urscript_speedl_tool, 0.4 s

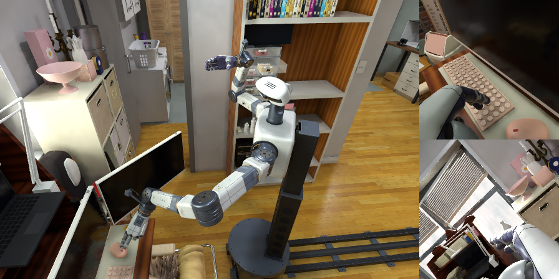R 42 372 1179, -35 8 -93, -93 -12 34, 96, tips 15 -12 123, 21 106 124, 4 106 125, -13 107 122, -28 104 102. L -369 966 610, -40 91 14, 22 -5 97, 96, tips 15 12 123, 24 -105 124, 6 -106 125, -10 -40 66, -22 -39 59. Base. Camera 1118, 0 58 82, 100 0 0

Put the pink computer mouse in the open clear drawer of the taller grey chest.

speedl(in_tool([0.000, 0.000, 0.000, 0.00, 0.00, 0.00]), a=5) # right
rq_move(0) # right
set_thumb([0.000, 0.000, 0.000]) # right
set_index([0.000, 0.000, 0.000]) # right
set_middle([0.000, 0.000, 0.000]) # right
set_ring([0.000, 0.000, 0.000]) # right
set_little([0.000, 0.000, 0.000]) # right
speedl(in_tool([-0.009, -0.007, 0.054, 0.03, 0.00, -0.06]), a=5) # left
rq_move(0) # left
set_thumb([0.000, 0.000, 0.000]) # left
set_index([0.000, 0.000, 0.000]) # left
set_middle([0.000, 0.000, 0.000]) # left
set_ring([0.000, 0.000, 0.000]) # left
set_little([0.000, 0.000, 0.000]) # left
set_base([0.000, 0.000, 0.000])
